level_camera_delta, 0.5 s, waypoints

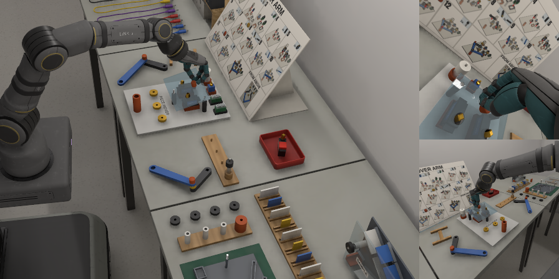R -3 1052 1304, 1 100 0, 99 -1 14, 0, tips 14 36 102, 19 44 105, 4 47 105. Camera 1134, 3 71 71, 100 -4 0

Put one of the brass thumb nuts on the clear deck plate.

R499501498500500500536t498479502i499519500m500517500
